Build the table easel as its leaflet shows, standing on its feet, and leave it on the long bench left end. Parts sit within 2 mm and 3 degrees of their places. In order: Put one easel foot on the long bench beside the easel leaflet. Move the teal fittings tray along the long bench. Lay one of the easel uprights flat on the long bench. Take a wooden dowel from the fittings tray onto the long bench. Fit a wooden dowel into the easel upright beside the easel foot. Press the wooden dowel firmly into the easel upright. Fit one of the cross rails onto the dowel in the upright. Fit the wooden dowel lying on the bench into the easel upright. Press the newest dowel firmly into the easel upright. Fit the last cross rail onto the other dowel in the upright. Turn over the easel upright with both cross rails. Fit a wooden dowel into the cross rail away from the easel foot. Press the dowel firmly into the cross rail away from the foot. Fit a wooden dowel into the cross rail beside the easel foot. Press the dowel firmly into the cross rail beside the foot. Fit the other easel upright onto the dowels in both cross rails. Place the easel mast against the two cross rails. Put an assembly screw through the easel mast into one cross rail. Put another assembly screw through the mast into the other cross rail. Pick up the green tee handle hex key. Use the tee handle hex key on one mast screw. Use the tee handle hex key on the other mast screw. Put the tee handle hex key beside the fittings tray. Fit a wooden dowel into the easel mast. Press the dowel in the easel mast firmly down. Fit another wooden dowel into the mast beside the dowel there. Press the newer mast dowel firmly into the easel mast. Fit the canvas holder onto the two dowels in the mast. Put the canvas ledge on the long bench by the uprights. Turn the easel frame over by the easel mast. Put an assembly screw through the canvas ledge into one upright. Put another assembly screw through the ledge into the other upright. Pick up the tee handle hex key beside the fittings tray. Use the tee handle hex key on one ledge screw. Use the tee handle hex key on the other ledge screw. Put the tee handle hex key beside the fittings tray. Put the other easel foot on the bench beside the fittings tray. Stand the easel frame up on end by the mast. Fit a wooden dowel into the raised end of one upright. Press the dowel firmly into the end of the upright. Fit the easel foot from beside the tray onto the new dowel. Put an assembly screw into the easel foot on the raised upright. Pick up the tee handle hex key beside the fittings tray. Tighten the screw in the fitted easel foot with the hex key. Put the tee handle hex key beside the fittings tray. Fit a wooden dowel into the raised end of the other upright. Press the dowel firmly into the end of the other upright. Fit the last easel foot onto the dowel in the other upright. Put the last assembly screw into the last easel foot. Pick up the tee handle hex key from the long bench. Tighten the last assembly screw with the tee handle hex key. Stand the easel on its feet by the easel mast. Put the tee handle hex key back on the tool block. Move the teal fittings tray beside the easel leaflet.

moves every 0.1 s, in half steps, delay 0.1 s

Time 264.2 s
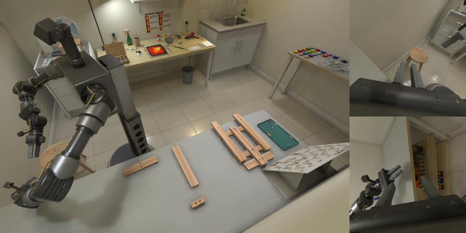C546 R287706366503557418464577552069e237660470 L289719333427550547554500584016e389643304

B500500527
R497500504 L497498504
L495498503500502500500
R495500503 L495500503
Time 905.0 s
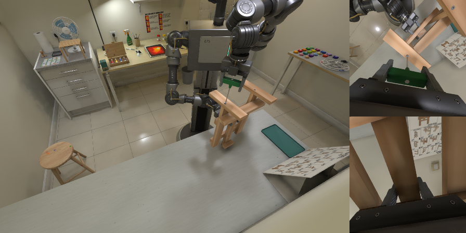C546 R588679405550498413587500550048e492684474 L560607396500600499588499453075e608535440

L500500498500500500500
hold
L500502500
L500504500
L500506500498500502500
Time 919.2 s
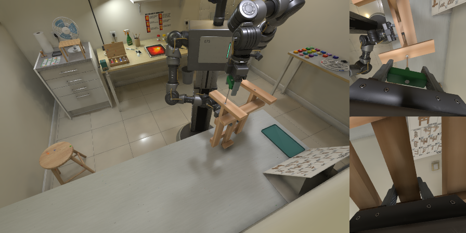C546 R588679405550498413587500550048e492684474 L561608395498600499503499400075e610536439

L500504500e499496504
L500506500
L500508500
L500506500500508500500
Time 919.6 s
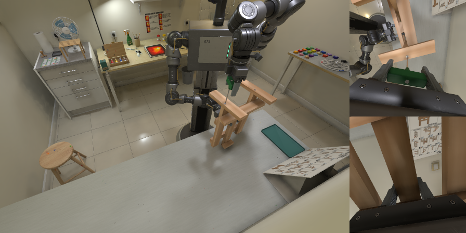C546 R588679405550498413587500550048e492684474 L561609395498600499503499400075e610536439

L501504496500544500500
L499502494500582500500
L497504493500606500500
L497506493498616500500
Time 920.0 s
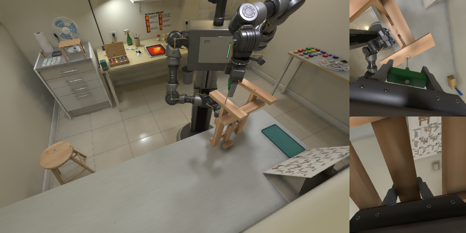C546 R588679405549499413587500549048e493684475 L561609394498600501459500409075e609535440

L497506495498618500500
L497506493498612500500
L499506496500576500500
hold
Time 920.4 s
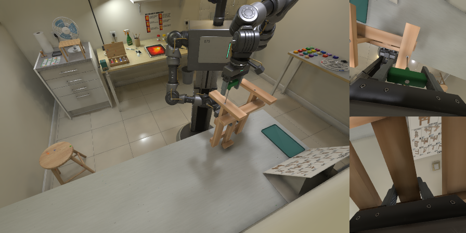C546 R588679405549499413587500549048e493684475 L560610394498600502411499455075e607533443

hold
L502504498498504498500
hold
hold
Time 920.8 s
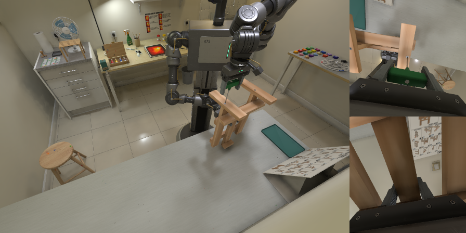C546 R588679405549499413587500549048e493684475 L560609394499600501409499458075e607533444

hold
L499506496500538500500
L499506496500566500500
L499506496498558500500e496500501
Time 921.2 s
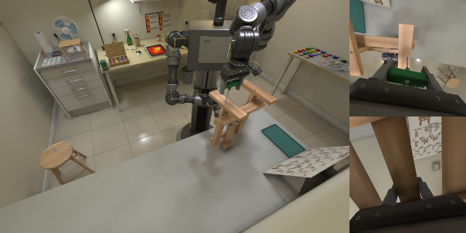C546 R588679405549499413587500549048e493684475 L560610394499600502403499477075e606532444

L500506498498528500500
hold
hold
hold
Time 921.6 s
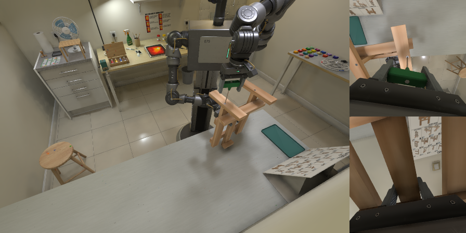C546 R588679405549499413587500549048e493684475 L560610394499600502401499488075e606532444

hold
L499506496498538500500
L497506495498566500500e492502501
L498506498498558500500
hold
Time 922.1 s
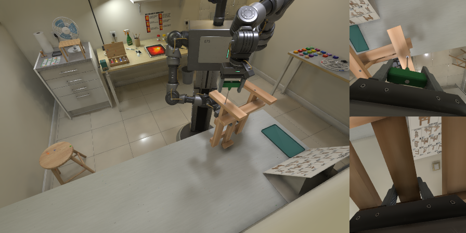C546 R588679405549499413587500549048e493684475 L559610393499600502401499514075e605532444

hold
hold
L498506498500538498500e492504499
L496506497500568498500
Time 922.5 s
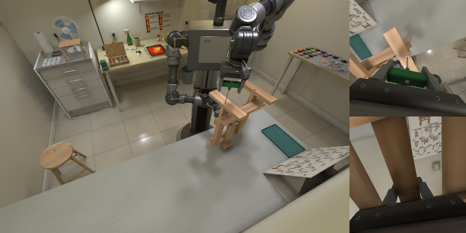C546 R588679405549499413587500549048e493684475 L559610394499600502402498519075e605532444

L496506497498558500500
L498506498498530500500e500502498
hold
L503506496
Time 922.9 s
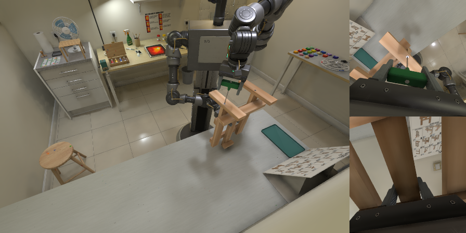C546 R587679405547499412588499547048e494684475 L559610394499600503411498545075e604532444

hold
hold
L500500498498504500500
L503490496498498500500
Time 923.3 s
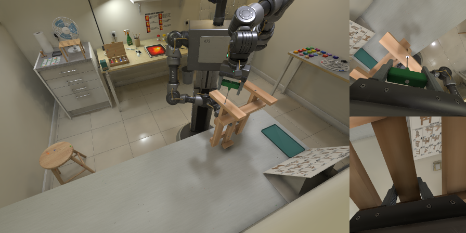C546 R587679404547499412588499547048e494684475 L559610394499600503411498545075e604533444

L503476496498498500500
L502462498
L519454509
L544464524498498500500
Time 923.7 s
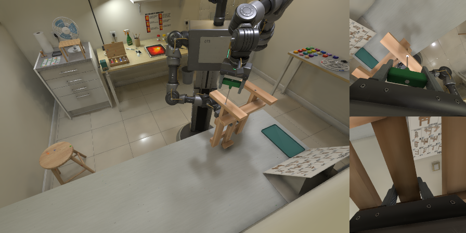C546 R588679405550498413587500550048e492684475 L559605393499600502411499545075e605530447

L578474538498498502500
L605484551498500502500
L616486557497500504500e640468523
L615486559498500502500e640484521
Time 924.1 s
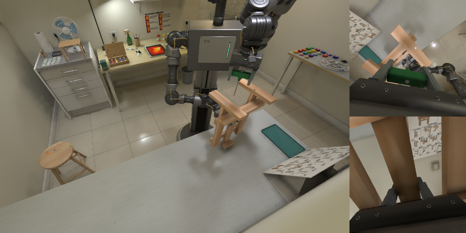C546 R588679405550499413587500550048e492684474 L575600402499600500410499545075e627522452

L614486557498500502500e638494523
L612488557498500502500e633502528
L611490558498500502500e630508533
L613490559498500502500
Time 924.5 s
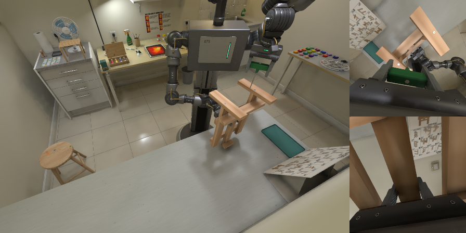C546 R588679405550498413587500550048e492684474 L595598412497600497410498545075e648522455

L613488559498500502500
L611488558498502502500
L600492554497506506500
L589502550498510512500
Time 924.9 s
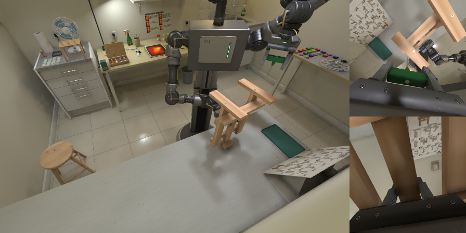C546 R588679405550498413587500550048e492683474 L620595425494600494411498546075e678526470

L568518541498516524500e621578542
L547532531496524534500e625610526
L529544521497530542500e622636512
L517550517496534546500
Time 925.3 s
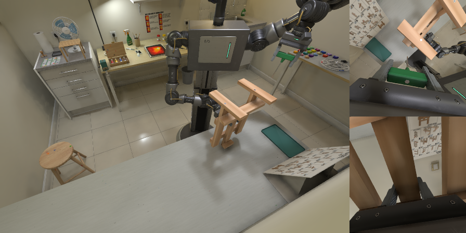C546 R588679405550499413587500550048e492684474 L632600433475597493420484557075e702546477

L511552518495536550500
L511550520493536550500e580652532
L510548522493534550500
L512548522496534548500
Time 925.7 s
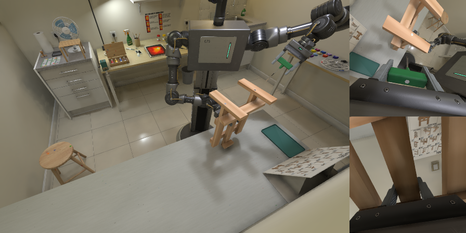C546 R588679405550499413587500550048e492684474 L634610437444583499445464575075e718575482

L513548521495534550500
L517550517495530550500
L522558512495520550500
L527568507499508549500
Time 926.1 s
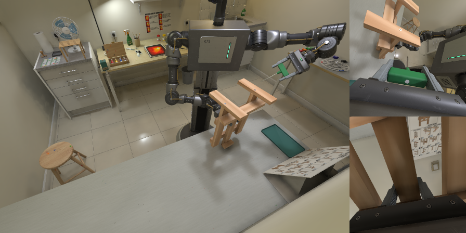C546 R588679405550499413587500550048e492684474 L637619440423563510474454585075e723591489

L531580499503496549500
L534588492508486548500
L535594486510480548500e502524543
L535592484510476546500e502502521
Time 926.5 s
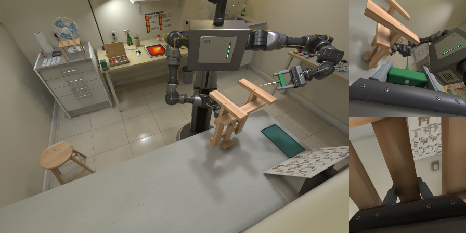C546 R588679405550499413587500550048e492684474 L644636440405529510492446584075e724606502

L535586488507478540500e502494500
L532574491505480529500e500496488
L527560495502484521500e499500473
L531566508498480512500e498502479
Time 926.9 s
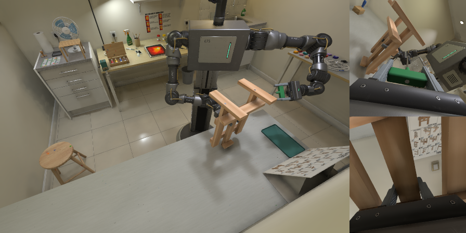C546 R588679405550499413587500550048e492684474 L650652438400504497495441581075e724605500

L542580524492474501500e500502498
L551586544486466487500e503498531
L558586561480462474500e506484560
L563584570478462464500e504472558
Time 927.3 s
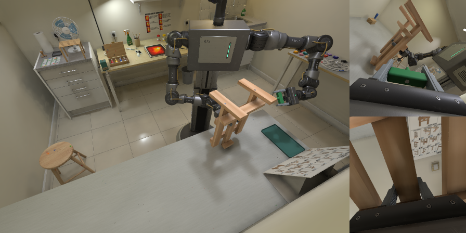C546 R588679405550499413587500550048e492684474 L659667444403505478479447582075e725604505

L565586570477462459500e501474529
L565588568479462460500e501492496
L563586566478462462500e500522465
L555570558481468468500
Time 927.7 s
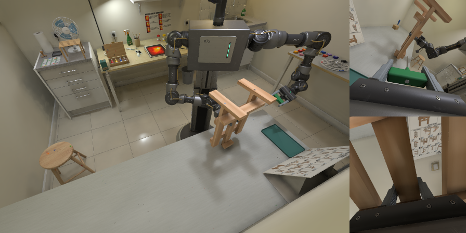C546 R588679405550499413587500550048e492684474 L672685458416525451445470578075e725602506

L539546544486478477500
L525530529490484486500
L520528524492486488500e491544480
L518528524494486489500e493544493
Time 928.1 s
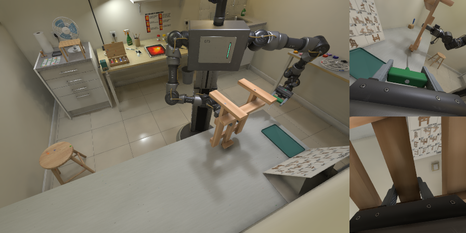C546 R588679405550499413587500550048e492684474 L680694467429532437431487571075e724611499

L520526524494488489500e495538507
L518524522494490489500e496532520
L517522519494490489500e499526530
L513520517495490491500e498516532
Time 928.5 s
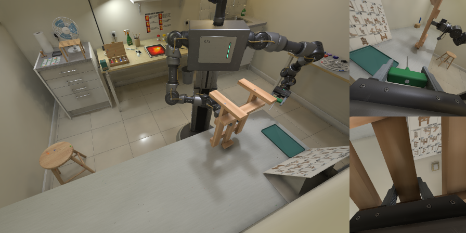C546 R588679405550499413587500550048e492683474 L684699471437534430425496566075e723618502

L508512510
hold
hold
hold
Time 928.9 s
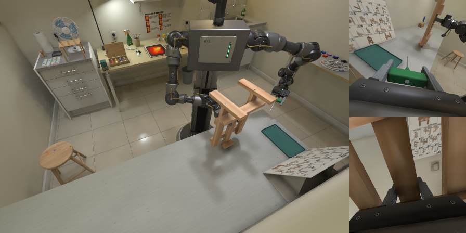C546 R588679405550499413587500550048e492683474 L685701473441534427422499563075e723619505

hold
R498508500
R500500500 L500500500
R500490500
R500472500
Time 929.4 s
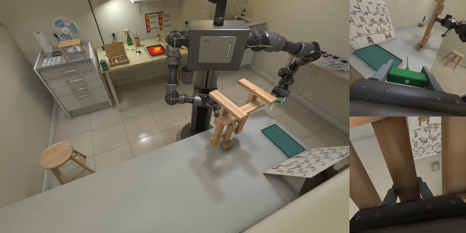C546 R588679405550499413587500550048e492684474 L685701473441534427422499563075e723619505

R500452500500500502500
R502438502493498507500
R503444505485498514500
R506460503477498528500e503486474
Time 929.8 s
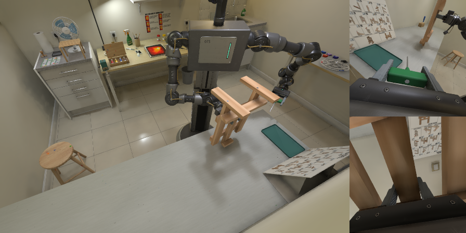C546 R588673405550502413587503550048e492683473 L685701472441535427422499563075e723619505

R510474502473496540500e501484470
R512486502469496551500e501484472
R514488502466496555500e503484474
R513492504464496556500e502484476
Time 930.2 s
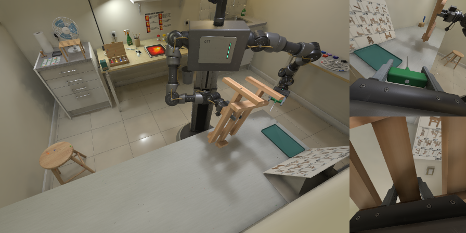C546 R590668405552501415577543548048e493679466 L685701472441535427422499563075e723619505

R511492506464496555500e500484476
R511494506464494555500e500484476
R511494504462494552500e500484476
R512494502462496552500e502482476
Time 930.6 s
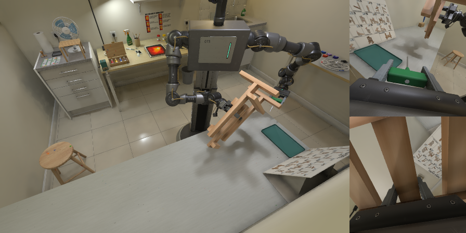C546 R592668405554501416552578535048e493676462 L685701473441534427422499563075e723619505

R511494504464496553500e506482477
R511494504464496553500e506482477
R511494504462496552500e504482476
R511492504460496552500e504480476
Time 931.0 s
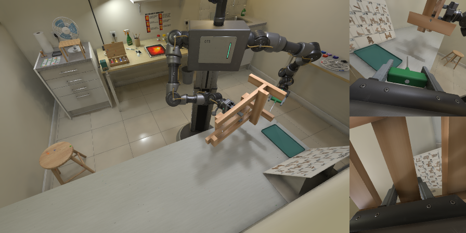C546 R595669406557501418514598511048e493673457 L685701473441534427422499563075e723619505

R511492506462494552500e504480476
R511494506462494552500e504480476
R511492504461494550500e506478477
R511492504461496550500e508478477
